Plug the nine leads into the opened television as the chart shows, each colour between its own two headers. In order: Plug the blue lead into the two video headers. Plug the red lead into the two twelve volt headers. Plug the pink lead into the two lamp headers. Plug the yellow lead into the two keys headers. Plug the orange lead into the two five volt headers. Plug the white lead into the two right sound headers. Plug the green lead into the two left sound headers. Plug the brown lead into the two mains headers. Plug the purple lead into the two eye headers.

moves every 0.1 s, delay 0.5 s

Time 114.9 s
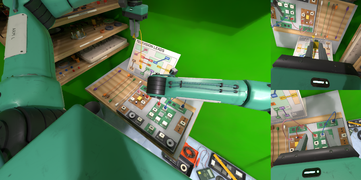C550 R542618344539577550579500439056e606559287 L501562389500600501421499562017e416526355 E532550

R506499491 L538499449e536488502
R513500482 L538498449e539487500
R521501470 L539498449e542487498
R529502461 L539498449e544488496
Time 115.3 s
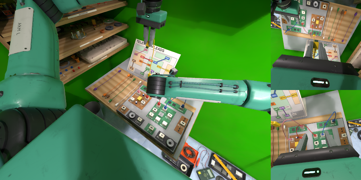C550 R542618344540577550579500439056e606559287 L517563369500600501421499562017e425521356 E532550

R533501454 L539498449e546488494
R534501451 L538498450e546488491
R532501452 L534499454e544489489
R528501458 L531499459e540492489
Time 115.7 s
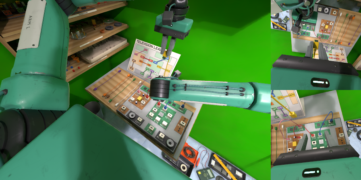C550 R545618339539577550579500439056e610559285 L534562347500600500421500562017e440515356 E532550

R519501472 L526499465e536494489
R511501484 L522500469e531496490
R505501491500500499500 L518500474e526497490
R502500495 L514500479
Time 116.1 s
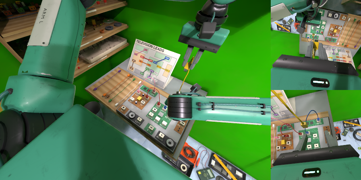C550 R557618323539577551579500439056e624558274 L548562329500600500421499562017e459509353 E532550

R501500497 L509499484
L506499489
L503499494
hold
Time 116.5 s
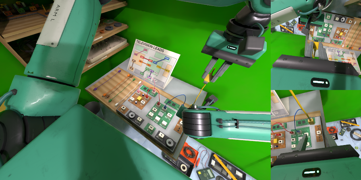C550 R567619310539577551579500439056e633558264 L561562312500600500421500562017e474505349 E532550

R498499500
hold
hold
hold
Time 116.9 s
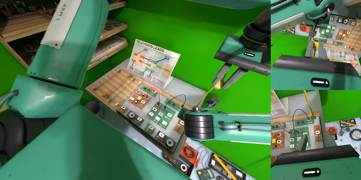C550 R568620309540576551579500439056e634558263 L566562306500600500421500562017e481504345 E532550

L498500499
R498499500 L497500500
hold
hold
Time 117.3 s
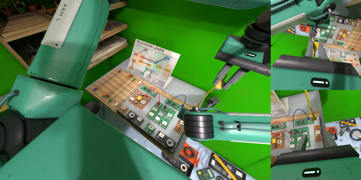C550 R567619309540576551579500439056e634558263 L566562306500600500421500562017e481504345 E532550

hold
hold
hold
hold
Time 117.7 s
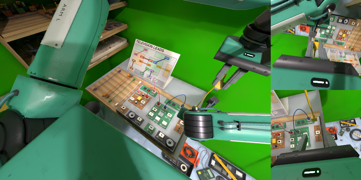C550 R567619310540576551579500439056e634558263 L565562307500600500421500562017e481504345 E532550

hold
hold
hold
hold
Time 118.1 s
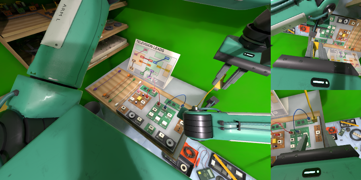C550 R567619310540576551579500439056e634558263 L565562307500600500421500562017e481504345 E532550

hold
R504499504500500500497
R509499510500500500490
R513499514
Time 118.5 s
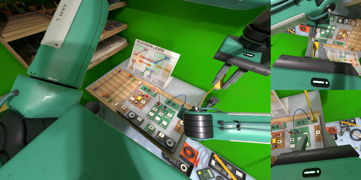C550 R567619310540576551579500439056e634558263 L565562307500600500421500562017e481504345 E532550

R514499516500500500495
R512499514
R509499510
R504499505501500500500
